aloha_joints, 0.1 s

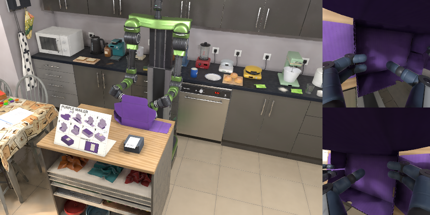R joints 2 2 99 64 -85 74, 552 -83 85, 43 39 -82, 19 -92 -34, 45, tips 0 -31 130, 12 30 131, -12 32 132. L joints 0 6 95 62 -92 93, 521 75 69, 11 -38 -92, -4 -93 37, 39, tips 0 29 130, 12 -27 130, -12 -27 130. Torso joints 728. Base. Camera 2192 636 1249, -83 -22 -52, -28 96 4
[0.009, 0.102, 1.658, 1.086, -1.605, 1.628, 0.31, 0.000, 0.029, 0.130, 0.012, -0.027, 0.130, -0.012, -0.027, 0.130, 0.037, 0.027, 1.733, 1.118, -1.477, 1.289, 0.36, 0.000, -0.031, 0.130, 0.012, 0.030, 0.131, -0.012, 0.032, 0.132, 0.728, 0.000, 0.000, 0.000]

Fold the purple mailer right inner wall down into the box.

[0.013, 0.100, 1.636, 1.102, -1.599, 1.608, 0.34, 0.000, 0.029, 0.130, 0.012, -0.028, 0.131, -0.012, -0.033, 0.134, 0.128, 0.015, 1.865, 1.216, -1.577, 1.493, 0.43, 0.000, -0.033, 0.130, 0.012, 0.032, 0.131, -0.012, 0.042, 0.134, 0.727, 0.000, 0.000, 0.000]
